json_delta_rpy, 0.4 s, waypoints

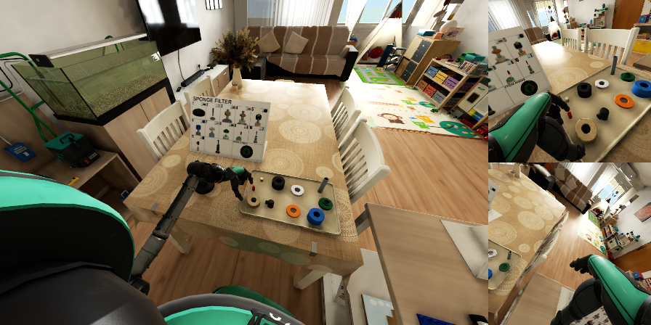R 444 -351 476, 0 0 -100, 100 0 0, 96, tips 15 -12 123, 21 106 124, 4 106 125, -13 107 122, -28 104 102. L 450 185 85, -3 -44 -90, -99 11 -2, 48, tips 16 -3 124, 15 -89 125, 6 -43 74, -10 -40 66, -22 -39 60. Base. Head 23 42. Camera 102 33 614, 64 29 -71, 39 -92 -2

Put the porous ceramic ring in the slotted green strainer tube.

{"right": {"position": {"x": 0.1, "y": -0.5, "z": -0.2}}, "left": {"position": {"x": -0.2, "y": -28.8, "z": -19.2}, "rotation": {"roll": 0.1, "pitch": -0.1, "yaw": 0.1}, "grip": 0.51, "thumb": {"thumb_x": -0.1, "thumb_y": 0.0, "thumb_z": -0.6}, "index": {"index_x": -0.3, "index_y": -1.1, "index_z": -0.2}, "middle": {"middle_x": -0.5, "middle_y": -0.4, "middle_z": -0.3}, "ring": {"ring_x": 0.1, "ring_y": 0.1, "ring_z": 0.0}, "little": {"little_x": 0.2, "little_y": 0.0, "little_z": 0.3}}, "head": {"pan": -0.1, "tilt": 0.0}}
